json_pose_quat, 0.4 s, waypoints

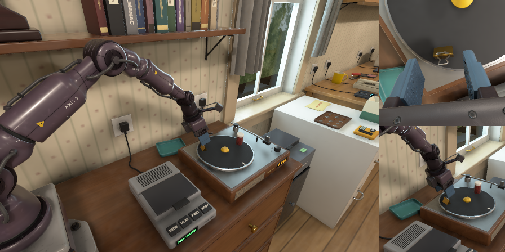R 564 83 133, 36 -10 -93, -29 -96 0, 52. Camera 125 -408 552, 53 69 -49, 79 -61 0
{"arm": {"position": [0.564, 0.083, 0.133], "rotation": [0.026, 0.971, -0.143, 0.188], "gripper": 0.052}}

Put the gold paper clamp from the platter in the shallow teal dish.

{"arm": {"position": [0.582, 0.077, 0.096], "rotation": [0.028, 0.971, -0.150, 0.187]}}
